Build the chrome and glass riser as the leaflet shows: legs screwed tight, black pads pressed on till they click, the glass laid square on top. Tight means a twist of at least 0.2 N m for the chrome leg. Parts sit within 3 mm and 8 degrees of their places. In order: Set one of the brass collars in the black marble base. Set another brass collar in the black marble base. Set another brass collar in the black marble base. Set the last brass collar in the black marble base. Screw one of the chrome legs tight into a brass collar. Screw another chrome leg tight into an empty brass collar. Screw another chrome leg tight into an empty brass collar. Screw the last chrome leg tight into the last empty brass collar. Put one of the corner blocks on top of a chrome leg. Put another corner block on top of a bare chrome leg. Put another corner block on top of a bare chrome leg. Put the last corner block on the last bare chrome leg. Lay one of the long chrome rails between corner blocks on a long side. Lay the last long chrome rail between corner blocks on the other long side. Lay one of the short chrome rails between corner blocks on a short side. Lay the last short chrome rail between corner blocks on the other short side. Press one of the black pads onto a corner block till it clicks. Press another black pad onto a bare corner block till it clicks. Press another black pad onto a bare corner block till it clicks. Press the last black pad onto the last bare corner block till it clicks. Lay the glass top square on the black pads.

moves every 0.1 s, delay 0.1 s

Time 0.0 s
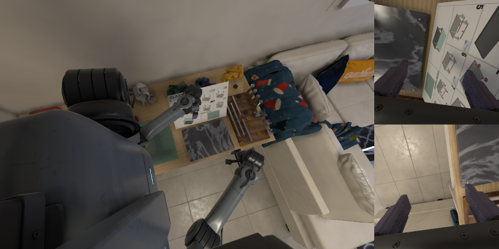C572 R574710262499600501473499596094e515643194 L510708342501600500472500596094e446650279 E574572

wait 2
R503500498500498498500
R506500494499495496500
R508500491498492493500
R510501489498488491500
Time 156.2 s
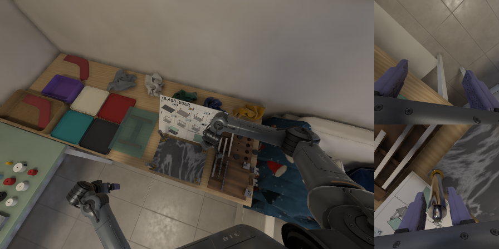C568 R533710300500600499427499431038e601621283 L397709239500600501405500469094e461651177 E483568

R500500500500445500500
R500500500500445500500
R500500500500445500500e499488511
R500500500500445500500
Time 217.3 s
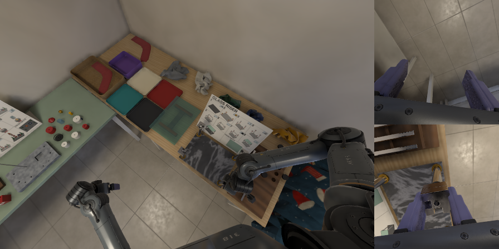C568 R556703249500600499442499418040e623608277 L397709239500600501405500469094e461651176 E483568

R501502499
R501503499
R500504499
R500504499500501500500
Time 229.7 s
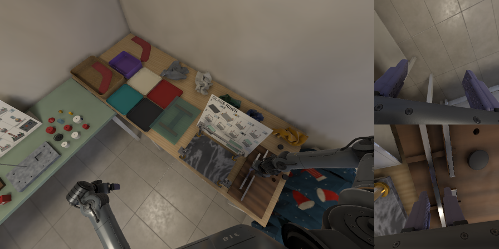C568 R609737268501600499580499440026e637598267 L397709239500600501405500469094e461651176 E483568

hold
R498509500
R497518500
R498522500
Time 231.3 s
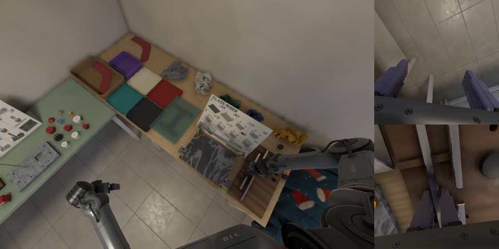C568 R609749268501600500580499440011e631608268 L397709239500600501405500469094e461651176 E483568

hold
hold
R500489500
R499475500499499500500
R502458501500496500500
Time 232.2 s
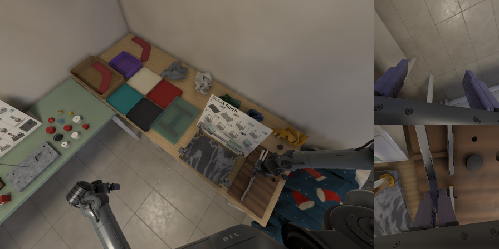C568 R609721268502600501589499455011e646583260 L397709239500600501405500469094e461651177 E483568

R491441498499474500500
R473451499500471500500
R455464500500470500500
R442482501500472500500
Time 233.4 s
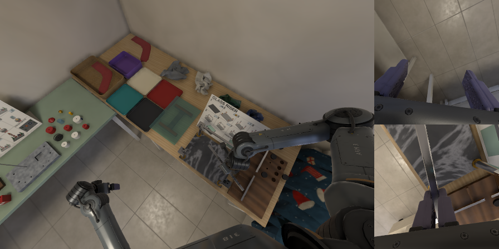C568 R546694270500600501577499564011e607599294 L397709239500600501405500469094e461650176 E483568

R447505501500478500500
R466513500500487500500
R485518500500496500500
R497513500
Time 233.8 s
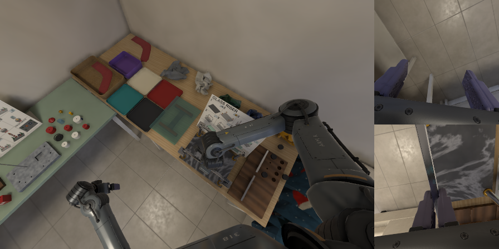C568 R526698271500600501558499581011e589605298 L396709239500600501405500469094e461651176 E483568

R500504500
hold
hold
R500502499
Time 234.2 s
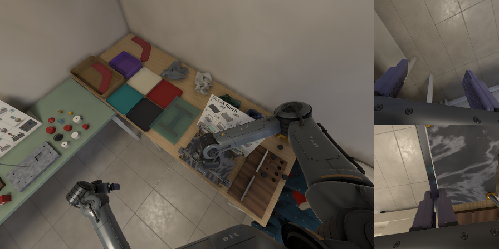C568 R526701271500600501558499581011e589605298 L397709239500600501405500469094e461651176 E483568

R499504499
R499505499
R500504500
R501504500
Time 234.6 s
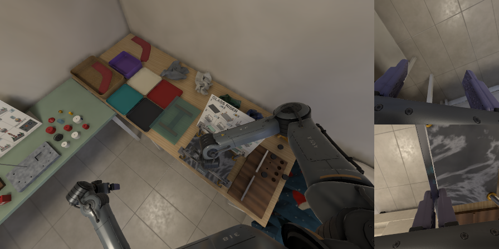C568 R526702270500600501558499581011e589606298 L397709239500600501405500469094e461651176 E483568

R501504499
R500503499
hold
hold
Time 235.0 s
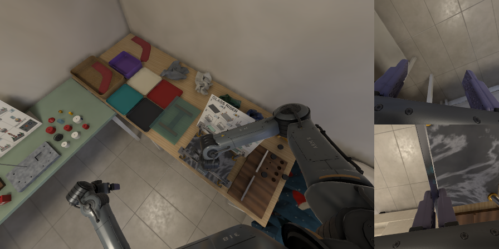C568 R526704270500600501558499581011e589607297 L397709239500600501405500469094e461651176 E483568

hold
R500500500
R500502500
R500504500
R500504500
R500503500500500501516
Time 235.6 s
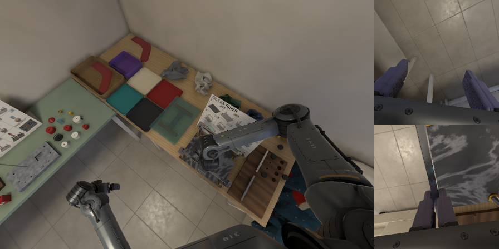C568 R526705270500600501558499581011e589608297 L397709239500600501405500469094e461651176 E483568

R500502500
hold
hold
hold
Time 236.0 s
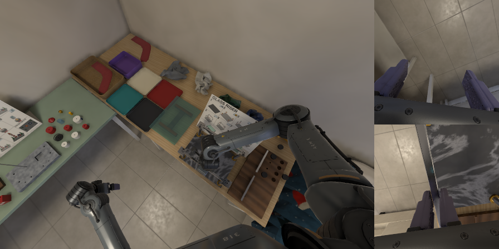C568 R526706270499600501558500581023e589608296 L397709239500600501405500469094e461651176 E483568

hold
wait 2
R503488500500501500500
R508477498500505500503
R524476492500515499500
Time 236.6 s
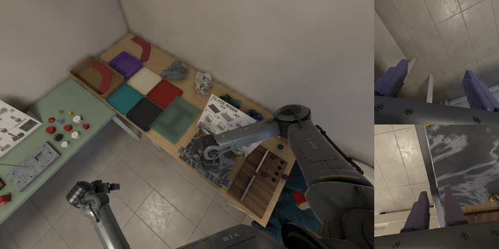C568 R526704270499600501559500581027e590607297 L397709239500600501405500469094e461651176 E483568

R542482484500525499500
R554487479500529500500
R560491478500529500496
R561494478500529500500
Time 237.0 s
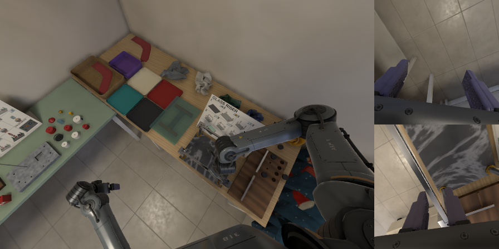C568 R543695264500600501581499558030e607603292 L397709239500600501405500469094e461651177 E483568

R560497478500529500500e566472456
R558507477499530500506
R555518478499532500500
R549531481500532500500
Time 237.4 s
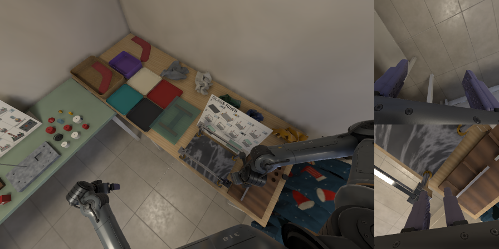C568 R569695255501600501599499517026e635592273 L397709239500600501405500469094e461651177 E483568

R542542485501530500500
R538550487500529500500
R535553487500528501500
R532553486501527501500
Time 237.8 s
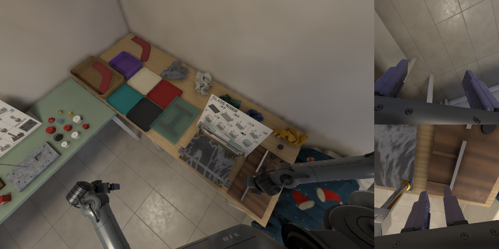C568 R588712247502600500595498470026e644589261 L397709239500600501405500469094e461651176 E483568

R529550485501524500500e488528501
R517540490500514500500
R506528497
R501514500
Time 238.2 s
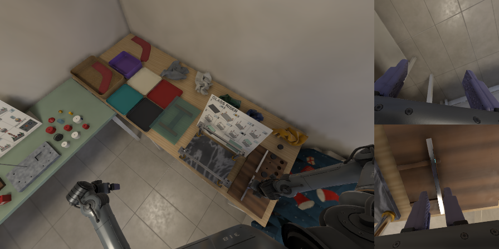C568 R600733242501600500580499440026e639600261 L397709239500600501405500469094e461651176 E483568

R501504500500500500500
hold
hold
R499509501
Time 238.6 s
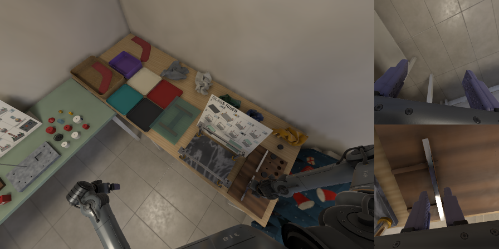C568 R601737241501600500580499440026e638603262 L397709239500600501405500469094e461651176 E483568

R500518501
R499521501
R500520501
R500517501
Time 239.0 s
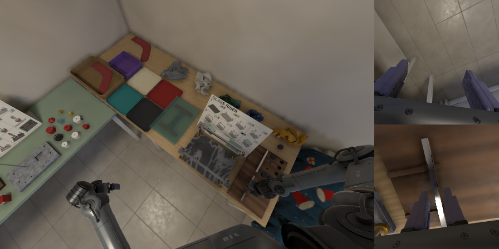C568 R600743242501600500580499440026e634608262 L397709239500600501405500469094e461651176 E483568

R500513501
R499507500
R500502500
hold
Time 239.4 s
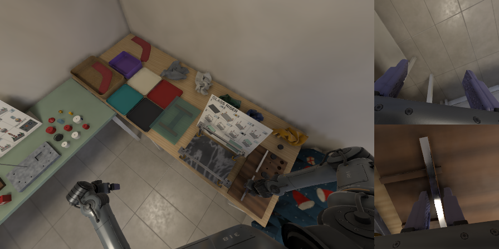C568 R600749242501600500580499440026e631613262 L397709239500600501405500469094e461651176 E483568

R500500500500500500474
hold
hold
hold
hold
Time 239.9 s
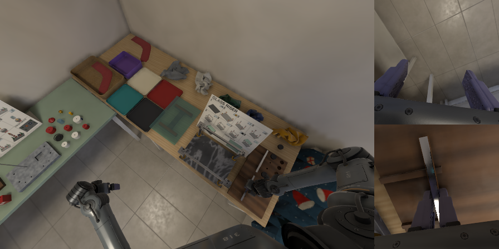C568 R600749242501600500580499440011e631613262 L397709239500600501405500469094e461651176 E483568

hold
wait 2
R500488500
R499473501
R498456504
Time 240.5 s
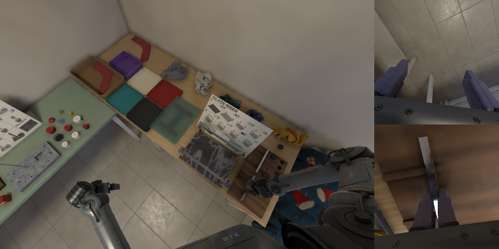C568 R600746242501600500580499440011e632611262 L397709239500600501405500469094e461651177 E483568

R494444507
R486441510
R477443514500499500500
R469448521
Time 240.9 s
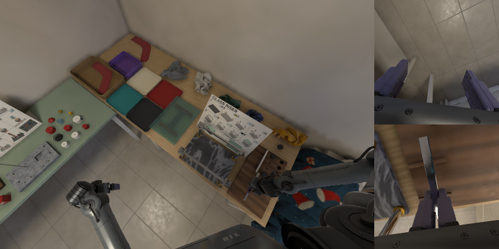C568 R596722246501600500580499440011e642594260 L397709239500600501405500469094e461651177 E483568

R464453526
R462456529e494493517
R462458530
R460462533
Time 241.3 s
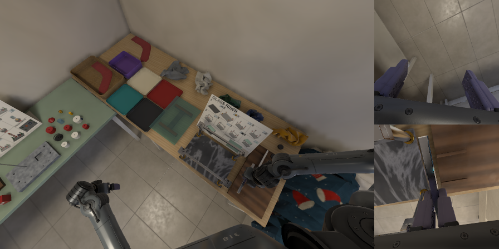C568 R580701257501600500580500441011e644586263 L397709239500600501405500469094e461650176 E483568

R456469536
R452480540500499499500
R450490542
R448500541e449514542
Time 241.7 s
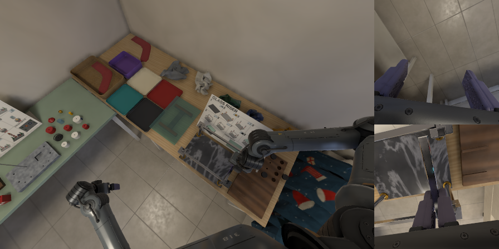C568 R561689273501600500581500441011e632591278 L397709239500600501405500469094e461651176 E483568

R448508539e447513536
R448510539
R447509539
R448509539
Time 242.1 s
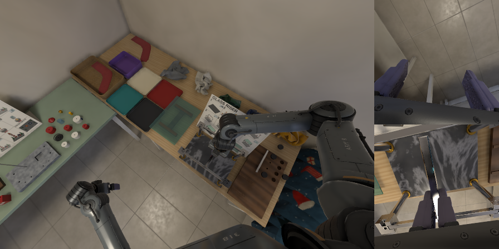C568 R538692290502600500581499441011e609597294 L397709239500600501405500469094e461651176 E483568

R449509539500499501500
R451509538
R455510535
R470514524
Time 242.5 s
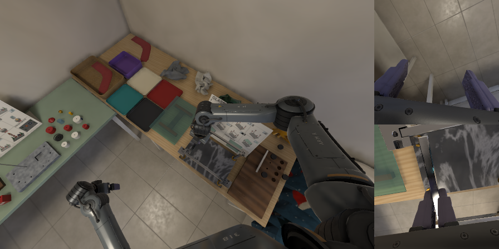C568 R516697307501600499582499442011e586601301 L397709239500600501405500469094e461651176 E483568

R487516512
R499511504
R501504501
hold
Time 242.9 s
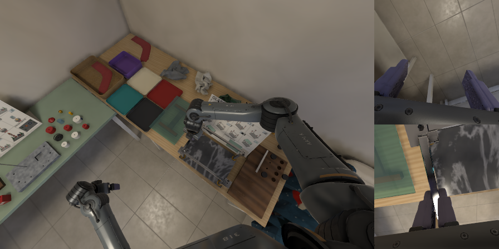C568 R510702312501600500582499442011e576604301 L397709239500600501405500469094e461651176 E483568

hold
hold
R500501501
R500502501
R499503501
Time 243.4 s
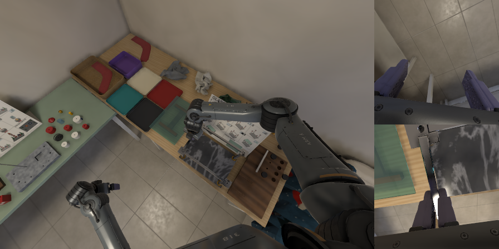C568 R510702313501600500581499442011e576604301 L397709239500600501405500469094e461651176 E483568

R499503501
R499503501
hold
hold
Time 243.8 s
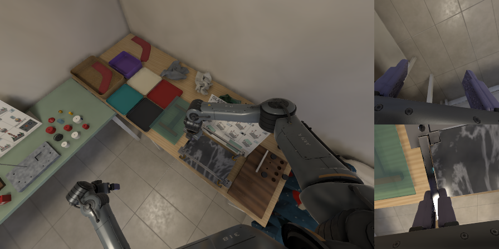C568 R510704313501600500581499442011e576605301 L397709239500600501405500469094e461651176 E483568

hold
R500501500
R500503500
R500505500
R500505501
R500503501500500499516
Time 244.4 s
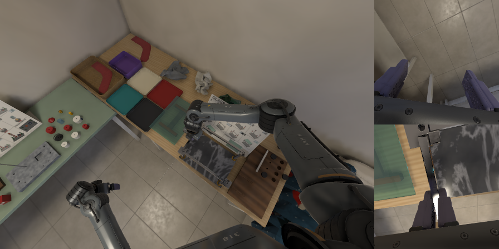C568 R510705313501600500582499442011e575605300 L397709239500600501405500469094e461651176 E483568

R499501500
hold
hold
hold
